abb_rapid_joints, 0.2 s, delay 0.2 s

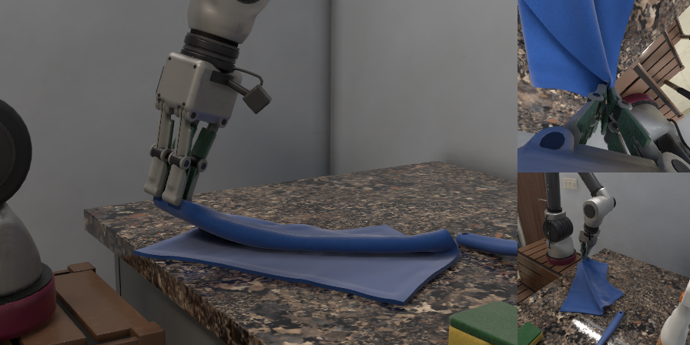R joints 86 -3 141 5 60 -114, 226 -304 76, 5 32 -95, -42 87 26, 4. Camera -669 65 308, 86 -46 -22, -48 -88 -1
MoveAbsJ [86.1,-2.9,140.6,5.0,60.4,-113.7], vmax, fine, tool0;
g_MoveTo 4.3;

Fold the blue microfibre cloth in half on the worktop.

MoveAbsJ [86.1,-2.8,141.1,4.9,59.9,-113.6], vmax, fine, tool0;
g_MoveTo 5.9;
